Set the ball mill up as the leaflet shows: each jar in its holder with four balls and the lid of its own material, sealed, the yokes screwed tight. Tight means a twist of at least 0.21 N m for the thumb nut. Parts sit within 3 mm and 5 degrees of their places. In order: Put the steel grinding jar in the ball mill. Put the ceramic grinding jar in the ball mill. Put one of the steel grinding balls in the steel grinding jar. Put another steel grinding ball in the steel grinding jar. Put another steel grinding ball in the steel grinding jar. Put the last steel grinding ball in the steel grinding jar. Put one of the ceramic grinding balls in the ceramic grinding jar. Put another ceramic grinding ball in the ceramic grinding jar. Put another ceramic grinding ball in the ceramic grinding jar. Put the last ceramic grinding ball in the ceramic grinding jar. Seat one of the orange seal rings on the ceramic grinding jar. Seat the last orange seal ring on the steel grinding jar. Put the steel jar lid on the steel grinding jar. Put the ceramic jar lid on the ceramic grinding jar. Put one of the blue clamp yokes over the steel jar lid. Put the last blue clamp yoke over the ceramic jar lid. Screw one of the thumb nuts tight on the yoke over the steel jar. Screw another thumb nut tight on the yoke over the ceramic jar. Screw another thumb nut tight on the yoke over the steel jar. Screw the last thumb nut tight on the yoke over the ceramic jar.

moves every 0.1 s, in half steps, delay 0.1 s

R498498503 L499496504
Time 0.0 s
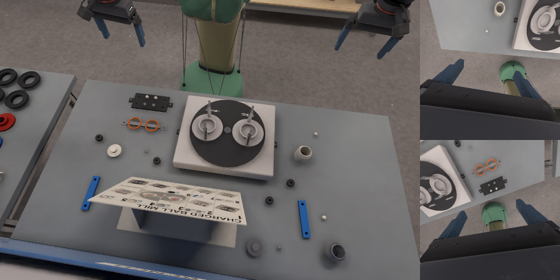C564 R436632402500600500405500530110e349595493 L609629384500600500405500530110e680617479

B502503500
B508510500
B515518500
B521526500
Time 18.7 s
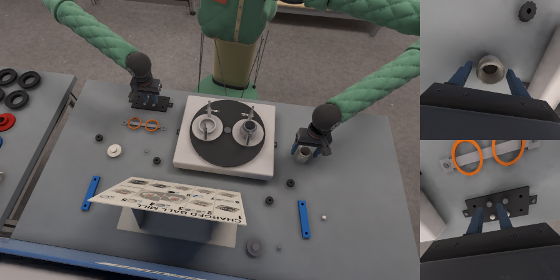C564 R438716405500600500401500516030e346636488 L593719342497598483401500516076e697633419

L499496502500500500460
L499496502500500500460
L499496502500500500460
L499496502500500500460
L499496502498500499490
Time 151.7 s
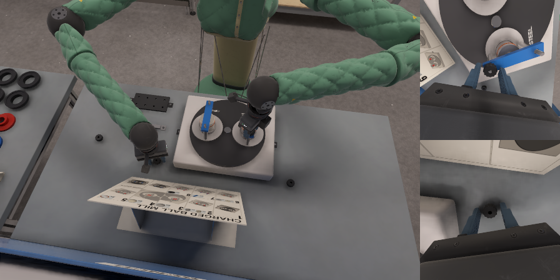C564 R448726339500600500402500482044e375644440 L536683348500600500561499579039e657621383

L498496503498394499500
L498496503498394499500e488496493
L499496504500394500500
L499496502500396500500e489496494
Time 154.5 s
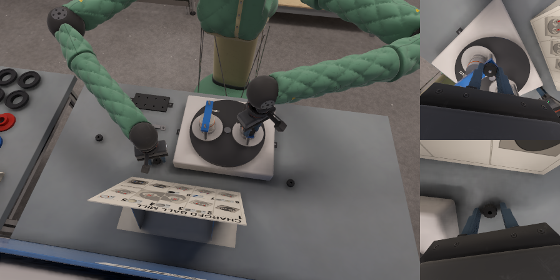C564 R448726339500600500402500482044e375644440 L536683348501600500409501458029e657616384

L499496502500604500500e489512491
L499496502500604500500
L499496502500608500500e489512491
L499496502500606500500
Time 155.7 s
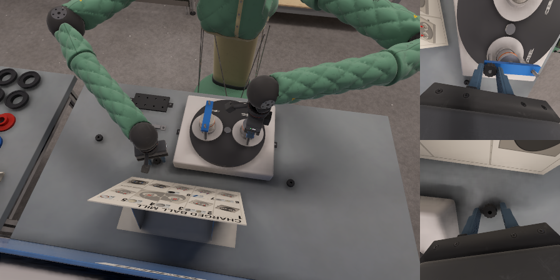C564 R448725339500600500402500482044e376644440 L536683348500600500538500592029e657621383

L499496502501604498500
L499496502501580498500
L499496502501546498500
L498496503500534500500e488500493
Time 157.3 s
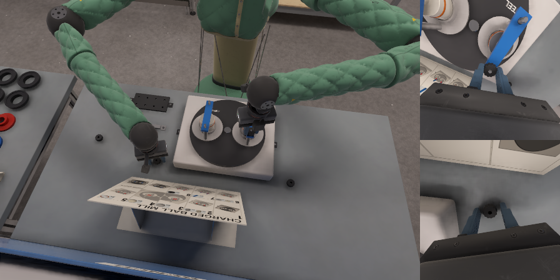C564 R448726339500600500402500482044e376644440 L536683348500600500599499514027e657623383

L499496502500494500500
hold
hold
R499498502500500500460 L498496503500498500517
R500498503500500500460
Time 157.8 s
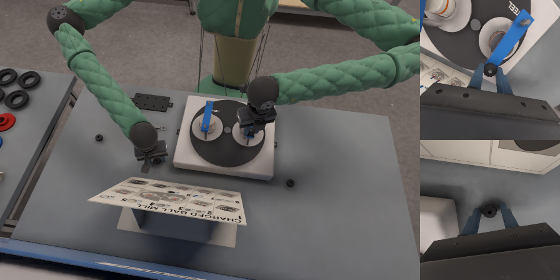C564 R448725339500600500402500482044e375644440 L536683348500600500598500519027e657623383

R500496503500500500460
R499496502500500500471 L500498503
L500496503
R500478503500498500500 L500482503500498500500
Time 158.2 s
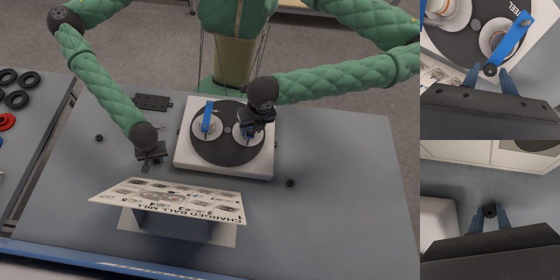C564 R448726339500600500402500482027e376644440 L536683348500600501598500520044e657623383

R502454504500496500500 L502460501498494499500
R509426507498492499500 L513458490498484499500
R519410512500488500500 L530472478500472500500e508492506
R533404513500488500500 L539494470500466500500e514500508
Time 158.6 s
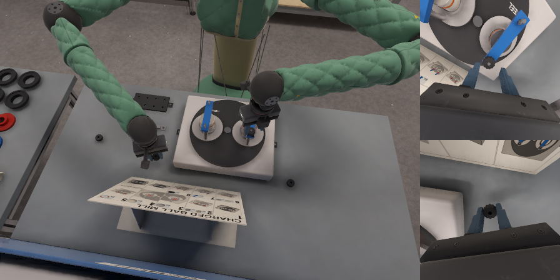C564 R450714340500600499403500477027e375640441 L538677346501600500596499528044e658621384

R548408517500486500500 L541508466500462500500e514510508
R558418520500486500500e523466477 L541518466500462500500e513516505
R567426525500486500500 L540522468500464500500e512516504
R573430527500486500500 L539522470498464499500
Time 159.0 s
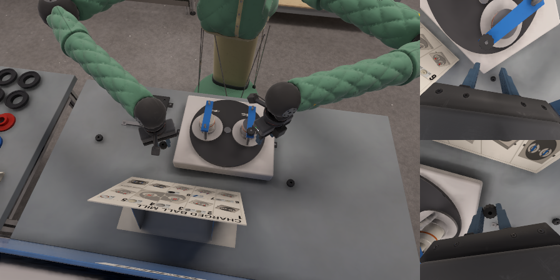C564 R461696343500600499405500467027e377631439 L547680339500600501585500553044e664622387

R579442532501486498500 L539524472498462499500
R582440528501486498500 L538520471498464499500
R583444530500486500500 L540522468500464500500
R583448530500488500500 L537524468499464502500
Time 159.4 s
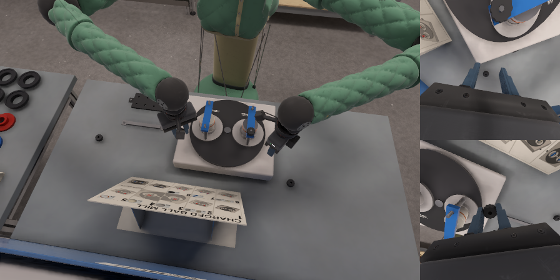C564 R478683349500600500409500457027e382624434 L556685332501600500567499575044e668625390

R581450530500488500500e547478466 L536522470497464500500
R566468526500490500500e541486471 L537522473498464499500e502508501
R548492520501492498500e533502475 L537526473500464500500
R526506513501496498500e522512482 L535528471500464500500
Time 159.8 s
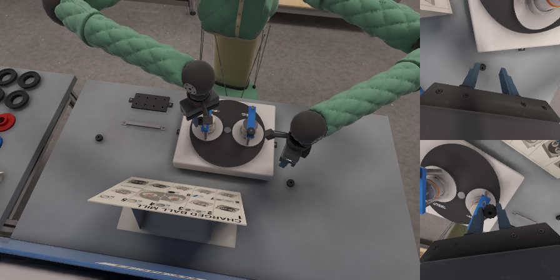C564 R494675354500600500413499450027e390618429 L565692325500600500544500590044e672627392

R508512506 L533534475498464499500
R499506502 L530536475498464499500
R499500502 L528538477500464500500
L528542481500464500500e495516493
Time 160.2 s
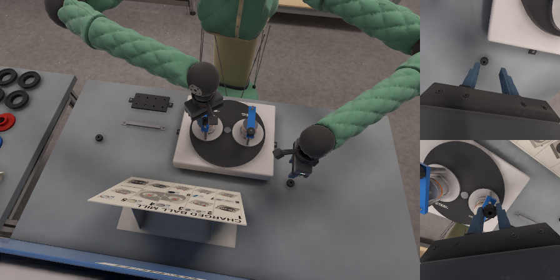C564 R496677355500600500414500449027e392619427 L572700318500600500517500598044e674630393

Re508508493 L525544484498464499500e492514494
L517548488498464499500
L512548491500466500500
L505536494499476502500
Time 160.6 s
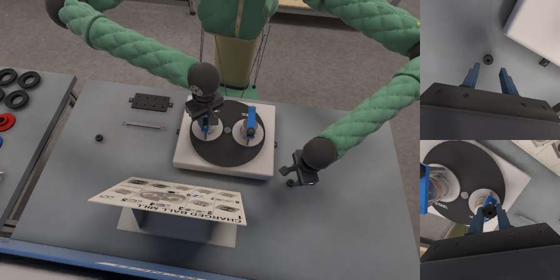C564 R497678355500600500414500449027e392619427 L577711315500600500490500600044e674633394

L504534501500486500500
L500520503
hold
hold
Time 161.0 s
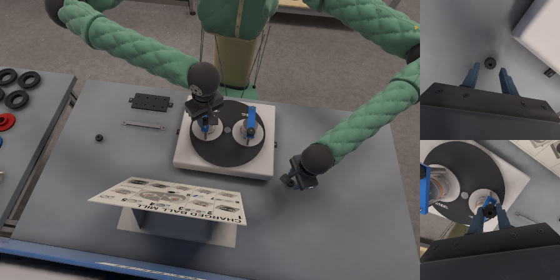C564 R497678355500600500414500449027e392619427 L578717314500600501481500598044e674636393

R499502502
R499508502
R499514502
R499516502
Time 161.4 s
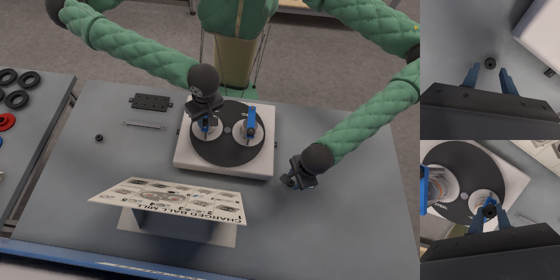C564 R497679355500600500414500449027e392619427 L578717314500600500481500598044e674636393

R499518504
R499516504
R498510503
hold
